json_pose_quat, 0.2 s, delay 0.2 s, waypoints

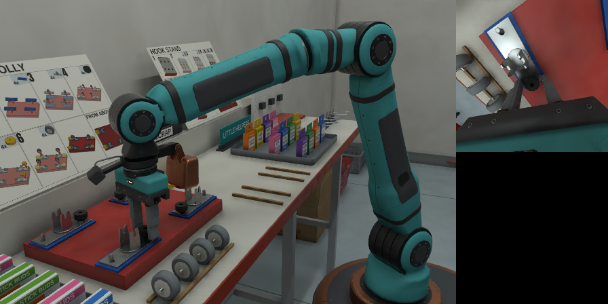R 512 592 56, 0 0 -100, 95 -30 0, 40. Base. Camera 38 1196 447, 41 -86 -30, -90 -43 -2
{"arm": {"position": [0.512, 0.592, 0.056], "rotation": [0.001, 0.807, 0.590, -0.001], "gripper": 0.040}, "base": [0.000, 0.000, 0.000]}

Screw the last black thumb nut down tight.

{"arm": {"position": [0.512, 0.592, 0.057], "rotation": [0.001, 0.443, 0.896, -0.002], "gripper": 0.036}}
